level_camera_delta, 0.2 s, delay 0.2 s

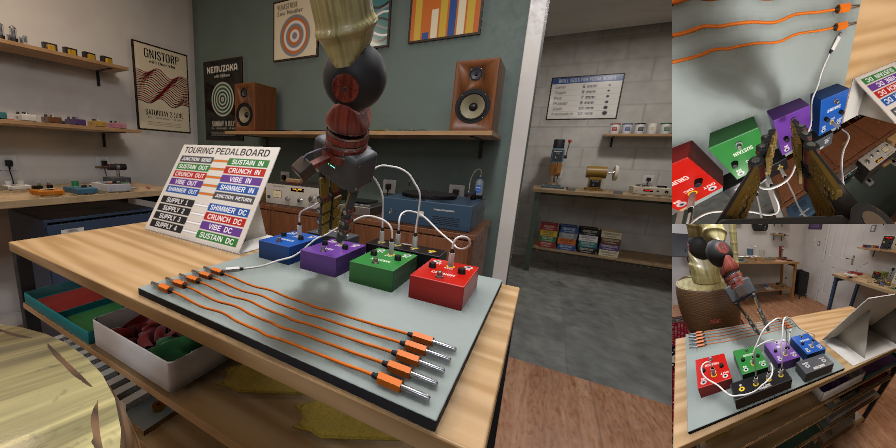R 4 133 619, -6 84 54, -70 -42 57, 23. Camera 253, 1 20 98, 100 -4 0

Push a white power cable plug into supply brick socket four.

R465504510478522514500
